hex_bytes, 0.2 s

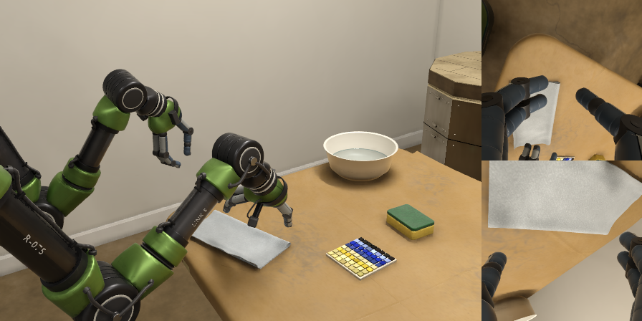R 1 575 938, -16 80 58, -94 -31 17, 124, tips 0 -71 146, 12 70 147, -12 70 147. L -184 492 1092, 18 97 16, 61 -24 76, 30, tips 0 24 146, 12 -23 146, -12 -23 147. Camera 656, -3 43 90, 100 7 0

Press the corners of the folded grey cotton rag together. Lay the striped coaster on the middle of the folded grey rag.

65D78B81076460AB210078008008008008008008008008008B393D71D7AE7F9768C26800800800800800800800800800
